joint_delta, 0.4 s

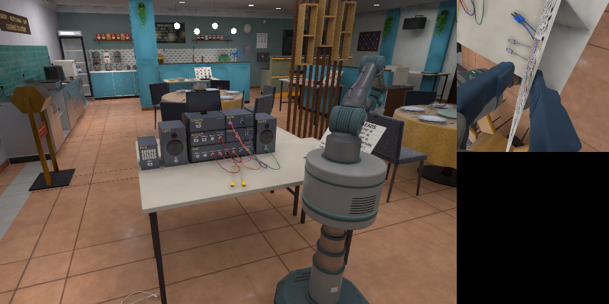R joints 49 53 65 16 88 120, 474 -407 1054, -7 49 -87, 10 -86 -50, 30. Torso joints 275. Base. Camera -1018 755 1511, 91 -19 -36, -21 -98 -1

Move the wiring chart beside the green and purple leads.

R493495549506454494490 B500500500
